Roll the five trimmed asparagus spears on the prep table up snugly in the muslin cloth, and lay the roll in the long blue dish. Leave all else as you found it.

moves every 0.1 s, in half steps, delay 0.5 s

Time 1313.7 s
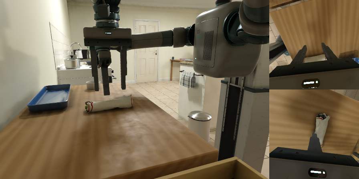C514 R468548417508596475528473408000e484489517 L480530369499600500403499476069e537451306

L502498504500500500504
L503498502500500500497
hold
hold
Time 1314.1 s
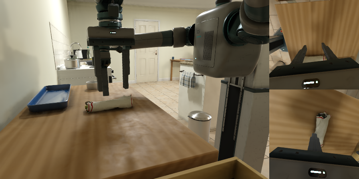C514 R467549417507597475528474408000e484489516 L482530369500600500407500463069e538451306

hold
hold
hold
R502498504 L501498506
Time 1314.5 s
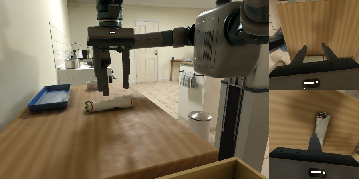C514 R467549417507597475528474408000e484488516 L482530369500600500407500463070e538451306

R501498506 L501496506
hold
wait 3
R503502502
R504506501
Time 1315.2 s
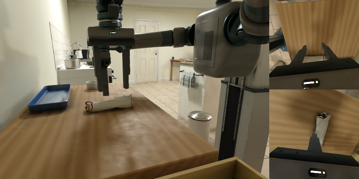C514 R467549417507597475528474408000e484488516 L482530369500600500407500463070e538451306

R504510501
R504510501
R504512501
R506512499
R504512498
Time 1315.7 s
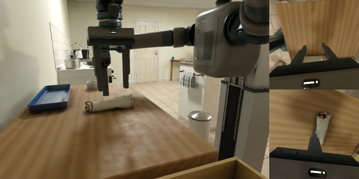C514 R467549418507597475528474408000e484489517 L482530370500600500407500463070e538451306

R503512499
R503512499
R503512499
R503512499
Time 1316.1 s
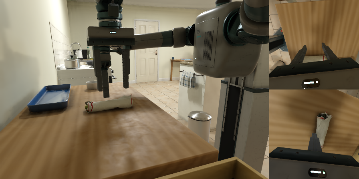C514 R468551417507597475528474408000e484490516 L482530370500600500407500463070e538451306

R502510501
R502510501
R502508501
hold
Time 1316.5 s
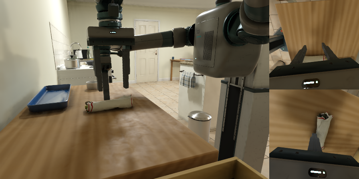C514 R468554417507597475528474408000e484491516 L482530370500600500407500463070e538451306

hold
hold
R500496507 L507498504500494500504
R497496515 L511498505500488500500
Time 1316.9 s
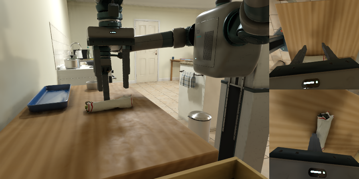C514 R468556417507597475528474408000e484493516 L482530370500600500407500463070e538451306

R497492519 L516498506500482500500e502492501
R497490522500502500514 L517498504500478500500
R497486522504510498508 L518498505500474500500
R496482524507520497500 L520498506500472500500
R495476526509528497503 L522500507500470500500
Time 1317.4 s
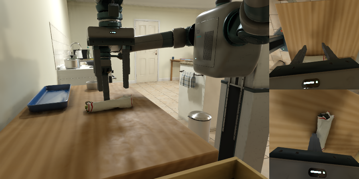C514 R468557417507597475528474408000e484493516 L482530370500600500408500462074e538451306

R496470528511532498513 L522500507500468500500
R497466529512532496500 L523502508500468500500
R499466531512532496506 L522502510500468500504
R499468526512532496500 L522502510500468500500
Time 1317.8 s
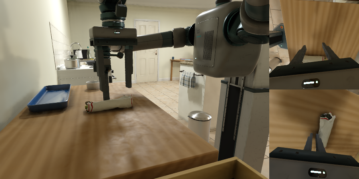C514 R467555420507597476527475407010e485492518 L484530370500600500413500451074e539449306

R501472524511532498504e498466496 L522500510500468500500
R501476520509536497500 L521500509500470500497e501488506
R502480518507538497504 L521500509500472500500e499492504
R501480517504542498500 L519500511500474500500e497494505
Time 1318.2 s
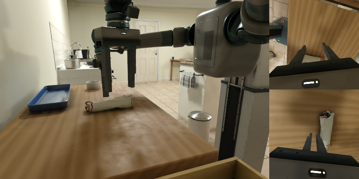C514 R466551424505598481510480402019e484488519 L488530371500600500423500436074e540449305

R501482517504542498503 L519502511500474500500e498496503
R502484516504544498500 L518502509500474500500
R502486516504542498504 L518500509500474500500
R502486516504542498500 L518500509500476500505
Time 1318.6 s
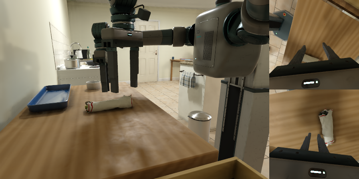C514 R466546428504599486490487401029e484482520 L491531372499600500437500423075e541448305

R502486516504542498504 L518500509500476500500
R502488516504544498500 L518500509500476500496
R502488516504544498504 L518500509500474500497
R502488516504544498500 L518502509500474500500
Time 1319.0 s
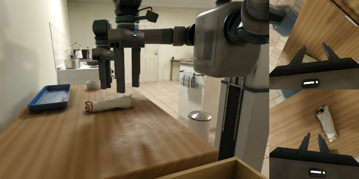C514 R466544430502599488466490407036e485479521 L494532374499600500449500414075e541447305

R501488513503542499503 L518502512500474500500
R501490513503542499500 L516502513500474500500
R504490512504542498504 L516502513500474500500
R504490512504544498500 L516502513501476498500
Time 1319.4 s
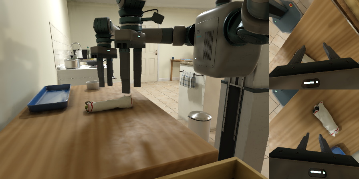C514 R466542433500600490444492418044e485477522 L497532375499600500463500407076e542446305

R504490512504544498504 L517502511501476498504
R505492511504544498500 L515504510500474500500e494492508
R505492511504542498504 L515504510500474500500
R505492511504542498500 L516502513500474500500
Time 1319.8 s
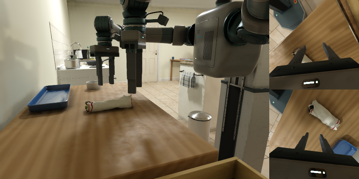C514 R466540435499600492425494435051e485475523 L499532377499600500477500403077e542446305

R505492511504542498503 L516502513500474500500
R504494508503544499500 L514502512500474500500
R504494508503544499504 L513502513500476500503
R506496506504544498500 L513502513500476500500
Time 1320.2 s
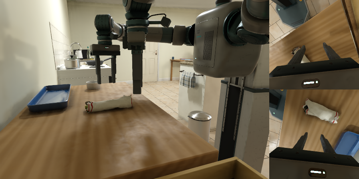C514 R466539436499600495410497456059e485474523 L501533378500600500492500400081e541445306

R506496506504540498500 L513502513500476500496
R505498503503528499500 L508502510500482500500
hold
hold
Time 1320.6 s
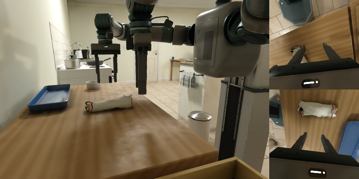C514 R466538438499600497402499480066e485472522 L504534380500600500508500400081e541444307

hold
L503498502
hold
hold
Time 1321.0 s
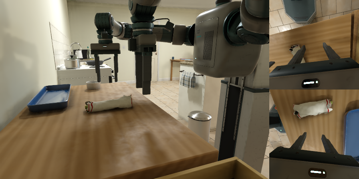C514 R467537438500600500400500503070e485471522 L505535382500600500521500402080e540443308

hold
B501500500
B507500500
B519500500
B531500500
B538500500
B540500500
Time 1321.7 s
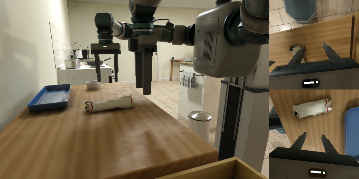C514 R467537438499600500400499505070e485471521 L505535382500600500522500403080e540443308

B537500500
B529500500
B517500500
L508494503
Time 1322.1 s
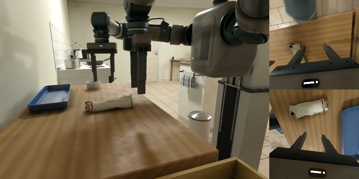C514 R460537438499600500400499505070e478471521 L499534381499600500522500403080e532443307

hold
hold
hold
hold
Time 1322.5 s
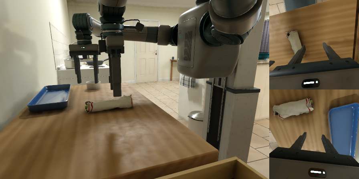C514 R443538436500600500400500505070e462471519 L481535380500600500522500403080e516443306

hold
hold
R505496503500500500500
hold
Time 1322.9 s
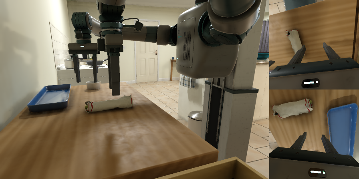C514 R443537436499600500400499505070e460471519 L481534380499600500522500403080e515443306

hold
hold
R502498501500516500504 L509498504
R504498498500530500500 L517498507500498500500
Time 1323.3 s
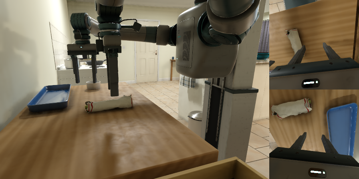C514 R442538436500600500400500505070e460471519 L480535380500600500522500403080e515443306

R506498494500542500500 L522500510
R508498491500544500500 L523500513500496500500
R508500488500546500500 L522502514
R509500487500546500500 L521502516
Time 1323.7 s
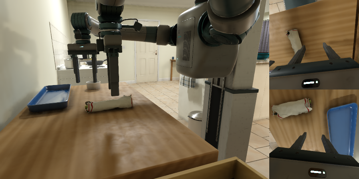C514 R442537436500600500400500505070e460471519 L481535380500600500522500403080e515443306

R511502483499546502500 L519502518500498500500
R512502482499546502504 L517502518500496500500
R513502480499546502500 L514502519
R514502478500546500500 L513502521498496499504
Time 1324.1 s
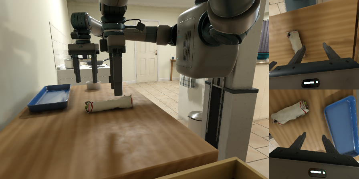C514 R443537435500600500403500525074e460471518 L483535381500600500523500403080e515443306

R516502477500546500500 L510504521
R517502475498546499500 L509504523500498500500
R518502473498544499500 L506504523500498500497
R517502471500544500500 L506504523
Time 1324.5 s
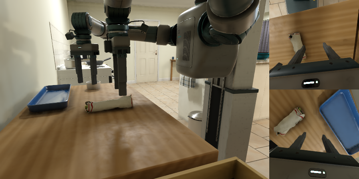C514 R444538432500600500414500550079e460471516 L486536383500600500525500403080e514442307

R517502468500546500500 L503504524500496500500
R517504468500544500504 L501506524
R519506467500534500500 L496508528
R521508466499524502500 L494510534
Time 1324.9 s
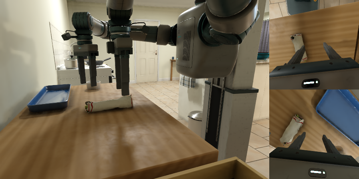C514 R446539428500600500430500572078e460470512 L488537387500600500527500404084e511441310

R524510461499516502500 L490512544e462500542
R526514455500512500500 L487516552e456500552
R529516450500512500500 L487522559e450504560
R529518445500512500500 L486526565e448510564
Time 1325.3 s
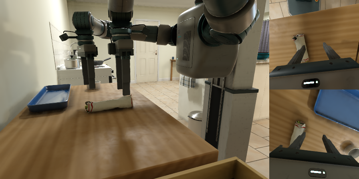C514 R449539423500600500452500588081e459470507 L488538390500600500529500404081e507441313

R533520443500512500500 L483528568e447514568
R532522445499510502500 L484526567
R524514461497508501500 L489518548
R513506480
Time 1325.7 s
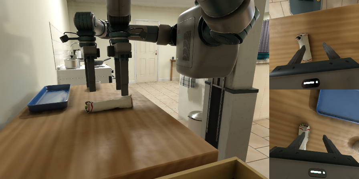C514 R453541416500600500463500593082e459471500 L486540397500600500529500404081e501441320

L499502512
R504498501500500500500
hold
hold
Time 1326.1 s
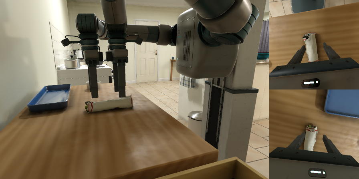C514 R458545406500600501469499595082e460473491 L483545407500600499529499404081e493442331

R500512500 L503512502
R500524500 L503524502
R500536500 L503534502
R501538503500500500497 L502536501500500500503
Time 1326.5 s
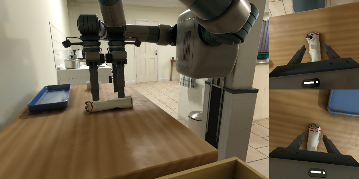C514 R459546403500600500471500596082e460474488 L482546411500600500529500404081e490443334

R501538503 L502536501
R502532501499500502495 L503532502500500500492
R502526501 L503528502
R502522501500500500497 L502524501500500500493
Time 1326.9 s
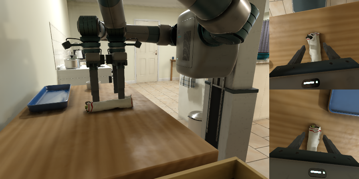C514 R459548403500600500471500596082e460475488 L482548411500600500529500404081e490444335

R502518501 L500518500
R500514500 L502514501
hold
R501502503
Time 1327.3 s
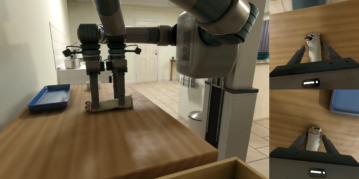C514 R459554403500600500471500596076e460479488 L482554411500600500529500404080e488449335

hold
hold
hold
R502498501500500500497 L502498501499500502497
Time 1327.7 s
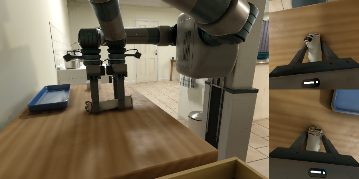C514 R459558403500600500471500596073e460481487 L482558410500600500529500404073e486451335

R503496499500500500496 L502498501499500502496
hold
L501500503
hold
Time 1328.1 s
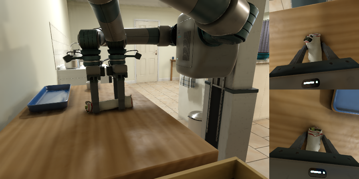C514 R458559403500600500471500596073e460481487 L482558411500600500529500404073e486452336

R502498501499500502497 L501500503500500500497
R501498503499500502509 L502498501500500500509
R501498503500500500497 L502498501500500500497
hold
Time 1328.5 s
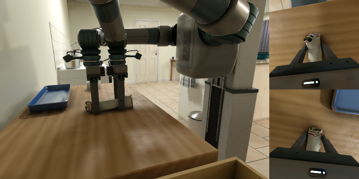C514 R459558403500600500471500596069e460481487 L482558410500600500529500404069e486452336

R503498502500500500497 L503498502500500500497
hold
R503498502500500500497 L503498502500500500497
hold
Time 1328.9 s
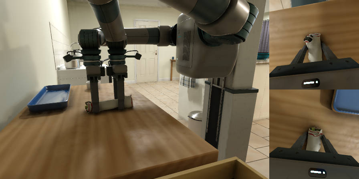C514 R458558403500600500471500596067e460481487 L482559411500600500529500404068e486452336

R502496501500500500497 L502498501500500500497
hold
hold
R502498501500500500497
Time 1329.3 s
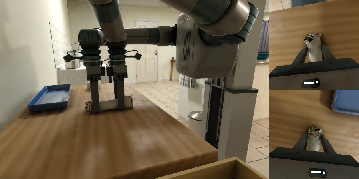C514 R459558403500600500471500596057e460481487 L482558411500600500529500404057e486452336

hold
R502498501500500500497
hold
R501498503499500502497
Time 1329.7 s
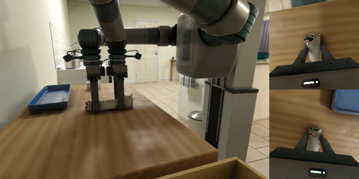C514 R459558403500600500471500596054e460481487 L482558410500600500529500404055e486452336

hold
hold
hold
hold
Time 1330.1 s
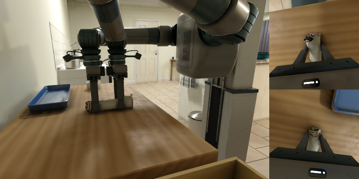C514 R459558403500600501471500596048e460481487 L482558410500600500529500404055e486452336

hold
R502498501500500500504
hold
R503498502500500500497
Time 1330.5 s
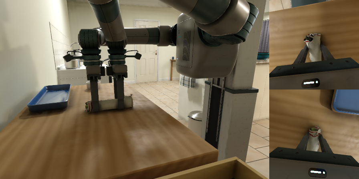C514 R459558403500600500471500596046e460481487 L482558410500600500529500404055e486452336

hold
hold
hold
hold
hold
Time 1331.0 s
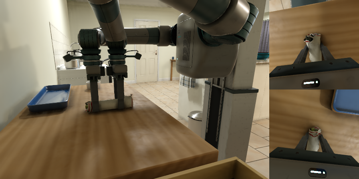C514 R458558403500600500471500596050e460481487 L482558410500600500529500404055e486452336

R502498501500500500497
R502498501500500500496
R502498501500500500509
R502498501500500500497
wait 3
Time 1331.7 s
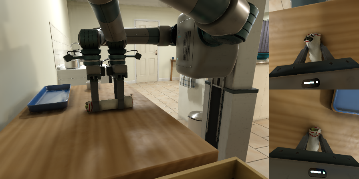C514 R459558403500600500471500596047e460481487 L482558410500600500529500404055e486452336

hold
R502500501500500500496
R502500501500500500509
R502498501500502500497
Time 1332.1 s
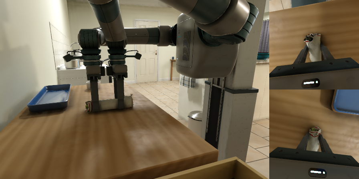C514 R459558403500600500471500596045e460481487 L482558410500600500529500404055e486452336

hold
hold
hold
hold
